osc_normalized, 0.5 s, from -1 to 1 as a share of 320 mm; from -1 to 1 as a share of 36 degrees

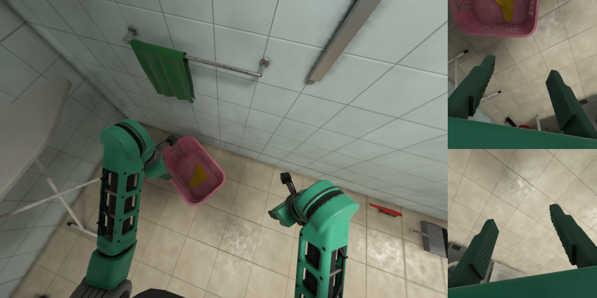R 310 -169 992, 0 0 -100, 72 -70 0, 71. L 330 260 993, 0 0 -100, -72 -70 0, 70. Base. Camera 254 15 1546, 35 10 -93, 27 -96 0

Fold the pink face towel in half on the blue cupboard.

[0.000, 0.000, 0.000, 0.000, 0.000, 0.000, -0.36, 0.000, 0.000, 0.000, 0.000, 0.000, 0.000, -0.35, -0.321, -0.093, 0.368]
